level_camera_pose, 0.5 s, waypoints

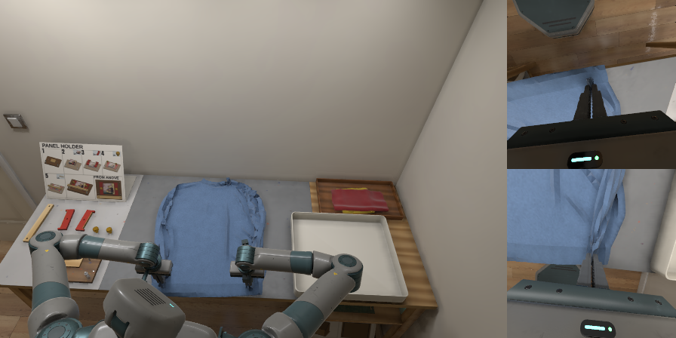R 0 1289 640, 4 99 14, 100 -3 -6, 3. L -363 1288 648, -3 99 14, -100 -4 5, 5. Base. Camera 1349, 1 70 71, 100 -2 0
R500822410504599514600497494003 L409822412497599514400496505005 B500500500

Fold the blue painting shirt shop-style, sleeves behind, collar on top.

R505828408502599514600499494003 L406828410500599514400499505003
